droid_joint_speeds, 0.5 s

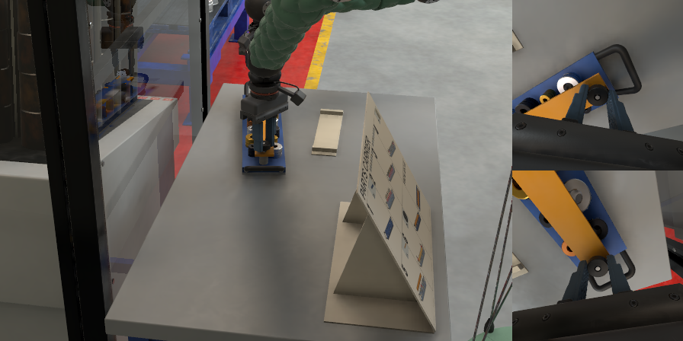R joints 37 39 -46 88 51 -92 135, 800 -312 73, 0 0 -100, 98 -21 0, 29. L joints 88 24 -126 93 -95 53 -144, 750 64 73, 0 0 -100, 58 82 0, 29. Torso joints 898. Base. Camera 564 1797 939, 10 -87 -47, -99 -12 1

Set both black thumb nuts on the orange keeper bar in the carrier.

[-0.04, -0.03, 0.08, -0.01, -0.03, -0.04, 0.37, 0.60, 0.00, 0.00, 0.00, 0.00, 0.00, 0.00, -0.42, 0.60, 0.000, 0.000, 0.000, 0.000]
